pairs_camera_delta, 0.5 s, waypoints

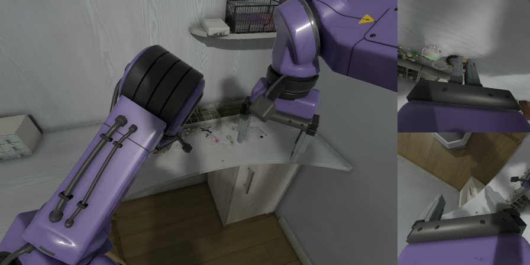R 136 22 380, 0 74 68, -87 -33 36, 94. L -135 61 763, -25 50 83, -75 45 -49, 11. Camera 602, 0 -74 -68

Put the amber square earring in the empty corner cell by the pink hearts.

R: position x=+0 y=+0 z=+0 | L: position x=+37 y=-116 z=+70 rotation rx=+0.0 ry=+14.0 rz=+13.0 grip=-3
